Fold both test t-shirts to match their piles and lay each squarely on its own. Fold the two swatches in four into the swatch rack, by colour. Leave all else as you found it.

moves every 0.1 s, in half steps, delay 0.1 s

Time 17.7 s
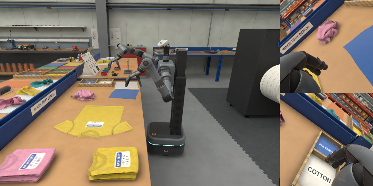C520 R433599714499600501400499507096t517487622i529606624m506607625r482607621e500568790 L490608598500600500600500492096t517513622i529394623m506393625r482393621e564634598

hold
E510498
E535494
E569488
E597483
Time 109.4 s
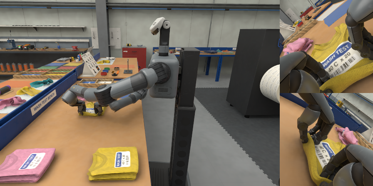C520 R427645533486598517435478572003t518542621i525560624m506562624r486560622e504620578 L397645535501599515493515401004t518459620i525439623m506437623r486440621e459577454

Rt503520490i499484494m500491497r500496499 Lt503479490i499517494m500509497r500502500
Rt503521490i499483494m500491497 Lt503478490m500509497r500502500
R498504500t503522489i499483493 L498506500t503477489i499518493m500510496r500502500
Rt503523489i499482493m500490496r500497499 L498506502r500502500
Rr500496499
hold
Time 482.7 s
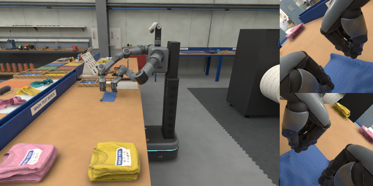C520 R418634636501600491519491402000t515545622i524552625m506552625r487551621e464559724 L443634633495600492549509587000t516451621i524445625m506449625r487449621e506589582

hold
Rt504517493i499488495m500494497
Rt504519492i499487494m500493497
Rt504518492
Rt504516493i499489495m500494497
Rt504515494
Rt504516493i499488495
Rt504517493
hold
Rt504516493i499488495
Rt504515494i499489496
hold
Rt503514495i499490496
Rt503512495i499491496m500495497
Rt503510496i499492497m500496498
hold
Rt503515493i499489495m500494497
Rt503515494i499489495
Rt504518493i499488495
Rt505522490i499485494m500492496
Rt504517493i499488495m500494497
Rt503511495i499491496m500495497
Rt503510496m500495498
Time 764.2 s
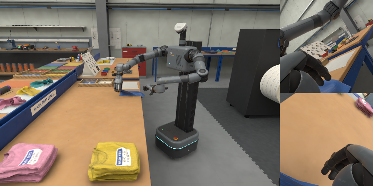C520 R456635639501600510480510403038t517520624i526574624m506574624r485574621e502575735 L524637634473579555552559439042t517482624i526424625m506423625r485423621e630585590

R502504501 L504508501506472505500t500502500m500499500r500499500
R500504500 L502510504507472508500i500499500
R498506499 L502512507506470509500t500502500i500499500m500498500r500498500e544528518
R498506499 L503516510504470508500t500501500i500499500e546536525
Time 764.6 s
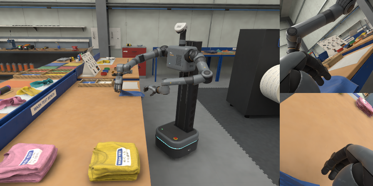C520 R456636639501600510480510403038t517520624i526574624m506574624r485574621e502576735 L525639634459575551562564455045t517484624i526422625m506422625r485422621e640589592

R498506499 L504518511504472508500t500502500i500498500m500498500r500498500e543540530
R498506499 L502518511506472509500
R498506499 L500520513506470509500i500498500r500498500
R501506498 L500522517504470508500
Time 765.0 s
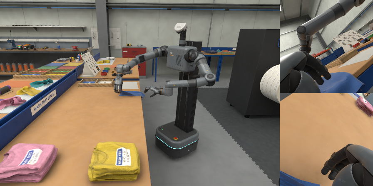C520 R455637639501600510480510403038t517520624i526574624m506574624r485574621e503576734 L525643636442570542566570474049t516486624i527420625m506420625r484420621e651599600

R500508500 L500526517504472508500t500501500i500499500m500499500
R500506500 L499522514504478505500
R498504499 L498514509502484504500
L498506506500490503500
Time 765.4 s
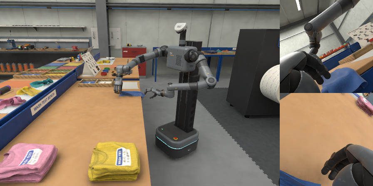C520 R455638638501600510480510403038t517520624i526574624m506574624r485574621e503577733 L525647639433566533566574487051t516487624i527420625m506419625r484419621e655606606

L500502503
hold
L500500500
Lt500502500i500498500m500498500r500498500
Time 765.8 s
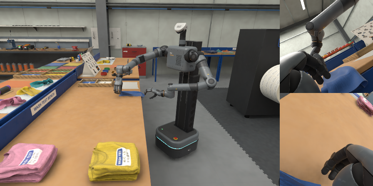C520 R455639638501600510480510403038t517520624i526574624m506574624r485574621e503577733 L525648639431565530566574490051t516487624i527419625m506419625r484419621e656608609

L493504502500500503500
L488508503500498507500t500502500i500498500
L481512506499496512500t500503500i500497500m500497500r500497500
L478516506498494516500
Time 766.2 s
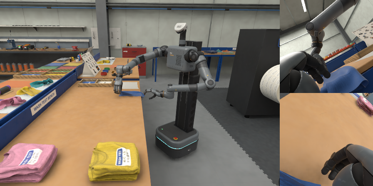C520 R455639638501600510480510403038t517520624i526574624m506574624r485574621e503577733 L523649640428563529563577491055t516489624i527417625m506417625r484417621e655611612

L476516505500492517500t500505500i500495500m500495500r500495500
L476514505500492517500t501503500i500498500m500498500r500498500
L478510503498492516500t501505500i500495500m500495500r500495500
L479508502499492514500t500503500i500498500m500497500r500498500
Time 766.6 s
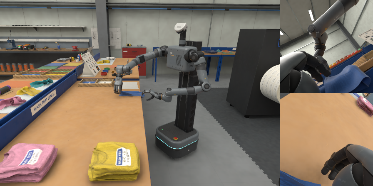C520 R455639638501600510480510403038t517520624i526574624m506574624r485574621e503577733 L517652641419553525553584493063t517493624i527413625m506413625r484413621e653623630

L478504503t500503500i500497500m500497500r500497500
L478502503t500502500i500498500m500498500r500498500
L479500502
L479500502e479498492
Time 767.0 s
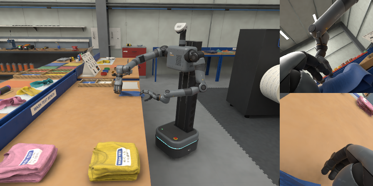C520 R455639638501600510480510403038t517520624i526574624m506574624r485574621e503577733 L512653641416549523549587494070t517497624i528410625m506409625r483409621e648627638

L479500502t500501500e479498492
L480500500
L486500499
L490500500
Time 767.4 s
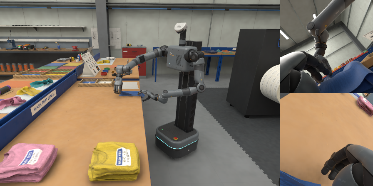C520 R455639638501600510480510403038t517520624i526574624m506574624r485574621e503577733 L508653641416549523549587495072t517498624i528409625m506409625r483409621e643627637

hold
hold
hold
L502496501t500498500i500501500r500501500
L503494500t500493500i500504500m500502499r500503500
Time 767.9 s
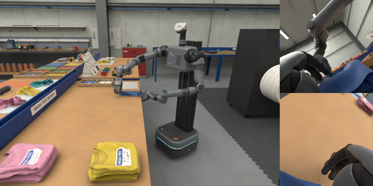C520 R455639638501600510480510403038t517520624i526574624m506574624r485574621e503577733 L507653641416549523550587494072t517498624i528409625m506409625r483409621e642627637

L504492501t500499500i500500499m500500499
L504490501t500492500i500505500m500503500r500504500
L506488499t500499500i500502500
L507488500t500497500i500504500m500502500r500504500
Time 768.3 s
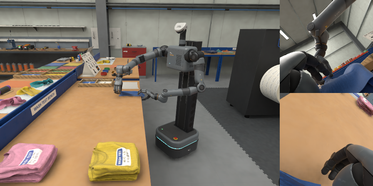C520 R455639638501600510480510403038t517520624i526574624m506574624r485574621e503577733 L508651641416549523550587494063t517492624i527413625m506411624r484413621e643626636

L510490500t501487499i499509500m500505500
L511492498t500497500i500504500r500504500
L511492498i500502500m500505500
L510492500t500496500i500504500r501506500
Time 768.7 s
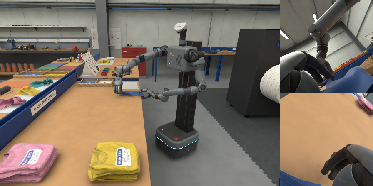C520 R455639638501600510480510403038t517520624i526574624m506574624r485574621e503577733 L510649641416550523550587494051t517485624i527419625m506416625r484417621e646626635

L507492500t501483497i499510499m500504499r501506500
L504490498t500497500i500504500m500504500r500504500
L498490499t499499500i500504500m500505500r500505500
Lm500504501r500504500
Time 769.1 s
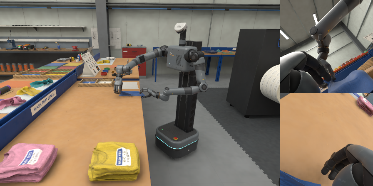C520 R455639638501600510480510403038t517520624i526574624m506574624r485574621e503577733 L511647641416550523550587495038t517478623i526426624m506421624r485423621e648625634

L498498499m500505500
Lt500498500i500501500m500501500r500503500
Lt501492499i500504500m500502500r500505500
Lt500501500i500500501m500502500r500500501
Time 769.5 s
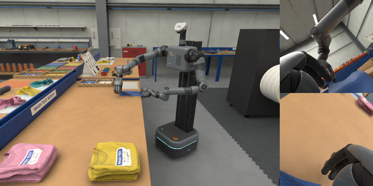C520 R455639638501600510480510403038t517520624i526574624m506574624r485574621e503577733 L511647641416549523550587494035t517478623i526428624m506425625r485428621e647625633

Li500499500r500498500
Lr500498500
hold
hold
L507498500498502496500t500502500i500498500m500499500r500498500
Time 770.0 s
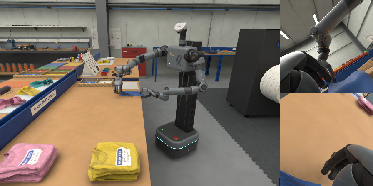C520 R455639638501600510480510403038t517520624i526574624m506574624r485574621e503577733 L511647641416549523550587494035t516479623i526428624m506427625r485427621e647625633

L516496499498502489500t500503500i500497500m500497500r500497500
L520494497498504483500t500504500i500496500m500496500r500496500
L521492498497504478500
L514492501495504476500t500504500i500496500m500496500r500496500
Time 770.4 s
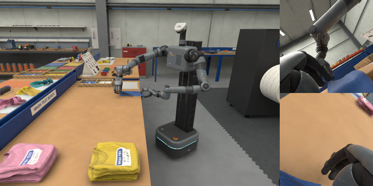C520 R455639638501600510480510403038t517520624i526574624m506574624r485574621e503577733 L513646641420556523556583492041t516482623i526425624m506424625r485424621e650620624

L505494504494502475500t500502500i500498500m500498500r500498500
L496494505490500473500t500504500i500496500m500496500r500496500
L495494504489500472500t500502500i500498500m500498500r500498500
L492494504488500473500t500504500i500496500m500496500r500496500
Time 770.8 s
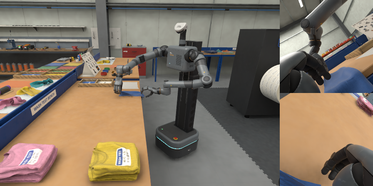C520 R455639638501600510480510403038t517520624i526574624m506574624r485574621e503577733 L515645642432570521570571488048t516485623i526421624m506421625r485421621e641597597

L492494507488500473500t500502500i500498500m500498500r500498500e407388458
L492494507489500474500t501504500i500496500m500496500r500496500e406388472
L493496510491500478500e401384488
L494496508492500481500e390372507
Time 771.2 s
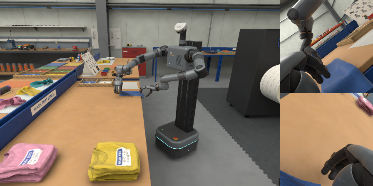C520 R455639638501600510480510403038t517520624i526574624m506574624r485574621e503577733 L514645642447584514582555484055t516489623i527418624m506417625r484417621e622574587

Re500500500 L494496505492500481500t500503500i500498500m500498500r500498500e379358531
L493498500490500483500e383366552
L494504495493500490500e426422542
L498512496e471478518
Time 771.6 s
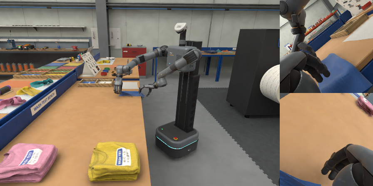C520 R455639638501600510480510403038t517520624i526574624m506574624r485574621e503577733 L513644643458590510588543482061t517492623i527415625m506414625r484414621e598547592

L501520498
L500522500
L499520502
L500516503
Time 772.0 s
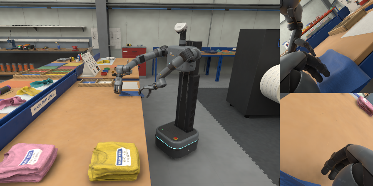C520 R455639638501600510480510403038t517520624i526574624m506574624r485574621e503577733 L513648642460591509589541481062t517493623i527414625m506414625r484414621e594546594

hold
hold
hold
hold
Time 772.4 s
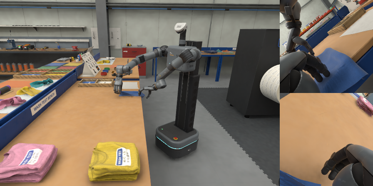C520 R455639638501600510480510403038t517520624i526574624m506574624r485574621e503577733 L513650642460591508589541481062t517493623i527414625m506413625r484414621e594548594

hold
hold
Lm500501500
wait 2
R497500500
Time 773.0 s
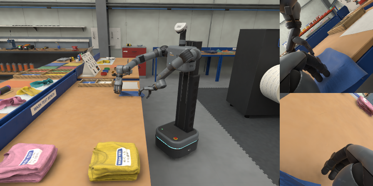C520 R455639638501600510480510403038t517520624i526574624m506574624r485574621e503577733 L513650642460591508589541481062t517493623i527414625m506413625r484414621e594548594

R493500500496502502500
R488500499495502504500
R484502501494502505500
R484500501494502505500
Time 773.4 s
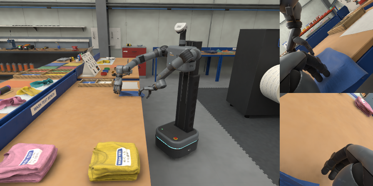C520 R454639638500600508479507403038t517520624i526574624m506574624r485574621e503577733 L513650642460591508589541481062t517493623i527414625m506413625r484414621e594548594

R484500501492502507500 Lm500502500
R483500500492502507500
R483500502494502505500
R483500502494502505500
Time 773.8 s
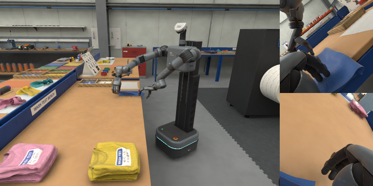C520 R450639638495600502477501403038t517519624i526574624m506574624r485574621e503578735 L513650642460591508589541481063t517493623i527414625m506413625r484414621e594548594

R484500501492500507500
R484500501494502505500 L499502502
R483498502494502505500t499501499
R483498502495502506500t498501499 L497502500m500503500
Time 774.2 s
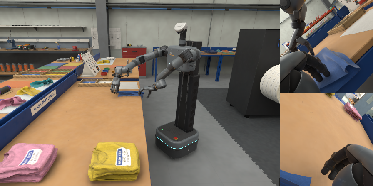C520 R446639638491600498476496403038t518519624i526574624m506574624r485574621e503579736 L513650643460591508589541481063t517493623i527414625m506413625r484414621e594548595

R483498502495502506500 L496502499
R483498502495502506500 L493500500
R482496504495502506500 L491500498m500504500
R483494502495502506500t498501500 L490500500
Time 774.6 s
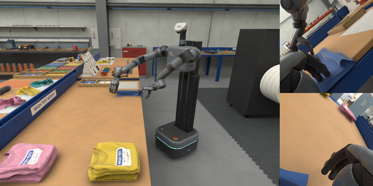C520 R443638638487599494475491404038t517520623i526574624m506574624r485574621e503580737 L512650643460591509589541481063t517493623i527414624m506412625r484414621e593548595

R483492502495502506500 L490500500
R488492503496502505500 L490500500m500504499
R490494503498502503500 Lm500505499
L497500500
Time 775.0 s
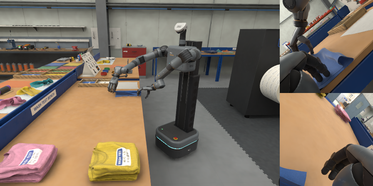C520 R439637639483598491474487404037t517520623i526574624m506574624r485574621e503580739 L509650642460591509589541481063t517493623i527414624m506413625r484414621e592548596

hold
hold
hold
R503500500497500500500t498500500 L502490501
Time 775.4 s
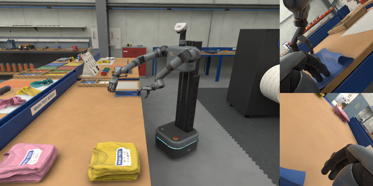C520 R439637639482598491473486405037t517520623i526574624m506574624r485574621e503580739 L509650642460591508589541481063t517493623i527414624m506413624r484414621e592548596

R506500499496498499500t498500501 L502480501
R509502502494496498500 L502468501
R510504503494496498500 L503462500e493450512
R510504503493496500500t499501500 L501460498m500502500e482442524
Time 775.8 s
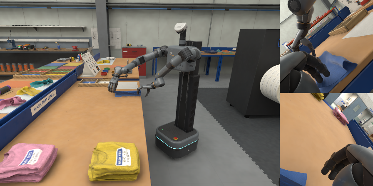C520 R440637639483598487475483405038t516519624i526574624m506574624r485574621e503581740 L509645643460591509589541481061t517493623i527414624m506416624r484414621e592544596

R510502500491496498500 L497464500t500496500i500503500m500504500r500503500e484446525
R510506497t501501499 L487472500t500495500m500501500r501507500e482454527
R510506493t501500499 L473476500t500487500i499507500m500503500r501507500e477462530
R511504486 L452478497t500496500i500504500m500504500r500503500e464472541
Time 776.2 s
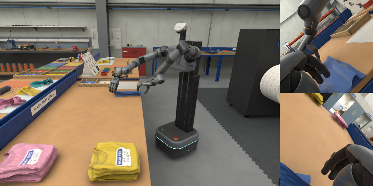C520 R442638639484597482476479405037t516521624i526574624m506574624r485574621e504582743 L507638643460591509589541481055t517489623i527417624m506419624r484419621e589533601

R509504484t501499500 L435480496t500495500i499507500m500507500r500505500e462476544
R506504482 L424482498t500497500i499510500m500506500r500505500e461486546
R504504481 L420486497t500494500i499507500m500506500r501507500e462496544
R504504481 L424492495t500490500i499509500m500509500r501510500
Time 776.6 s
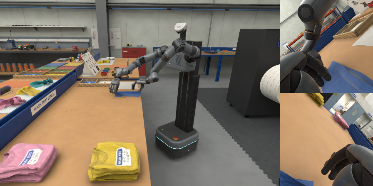C520 R444639635484597482476479405038t517520623i526574624m506574624r485574621e504583740 L493634642460591509589541481039t517482623i526427625m506426624r485425621e581528610

R505504484 L429498494t500490500m500511500r501507500
R504506485 L434502495t500490500m500504500r500505500
R504506485 L437504498t500496500i500505500m500504500r500505500
R502506487 L437508498t500497500i500505500m500504500r500505500
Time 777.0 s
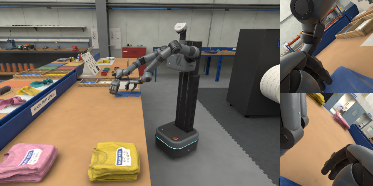C520 R445640631484597483476479405038t517519623i526574624m506574624r485574621e505583737 L477634641460591509589541481020t517471624i525434625m506435624r486433621e574533616

R501506488 L440514497t500497500i500505500r500506500
R503506490 L450516497t500496500i500505500m500505500r501506500
R503506492 L461518496t500496500i500505500m500504500r500506500
R502504494 L477518498t500496500i500505500m500505500r501506500
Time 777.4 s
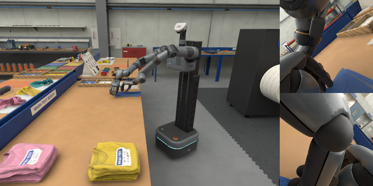C520 R445642629484597482476479405038t517519623i526574624m506574624r485574621e506584734 L465637640460591509589541481010t517467624i525440625m506440624r486441621e569541621

R502504497 L490518500t500496500i499505500m500504500r501506500
L494516498t500495500i499506500m500504501r500505500
R501502498 L497520498t500495500m500504501
R500502500 L496520499t500495500m500503500
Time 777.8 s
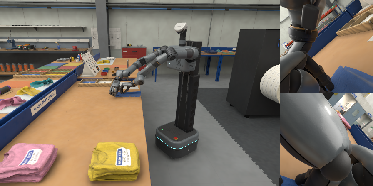C520 R445642628484597482477479405038t517520623i526574624m506574624r485574621e506584732 L463641640460591509589541481000t517462624i524447625m506447625r487448621e567547622

R500502500 L497520500t500494498i500505498m500502499
L499518502t502484494i499510496m500505497
L500520503t503476489i499515493m500507496
R500500500 L499516502t505469484i498519491m500509495
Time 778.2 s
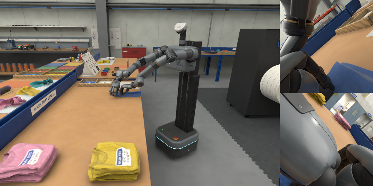C520 R445643628484597482476479405038t517520623i526574624m506574624r485574621e506584732 L462645640460591509589541481000t516458623i524449625m506450624r487448621e567552623

L500512500i498521491r500504500
L501512498
hold
R498502499 Li498521490
